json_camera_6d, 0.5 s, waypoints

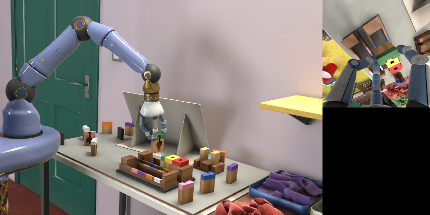R -35 116 1473, 1 97 25, 98 4 -21, 35, tips 0 -7 146, 52 30 148, -7 4 146. Base. Camera 574, 6 -98 -20
{"arm": {"position": [-0.035, 0.116, 1.473], "rotation": [0.216, -0.246, 0.945, 0.976, 0.042, -0.212], "gripper": 0.035, "thumb": [0.000, -0.007, 0.146], "index": [0.052, 0.030, 0.148], "middle": [-0.007, 0.004, 0.146]}, "base": [0.000, 0.000, 0.000]}

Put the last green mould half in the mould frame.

{"arm": {"position": [-0.024, 0.148, 1.474], "rotation": [0.216, -0.246, 0.945, 0.976, 0.033, -0.214], "gripper": 0.021, "thumb": [0.000, -0.004, 0.144], "index": [0.044, 0.025, 0.148], "middle": [-0.002, 0.004, 0.144]}, "base": [0.000, 0.000, 0.000]}
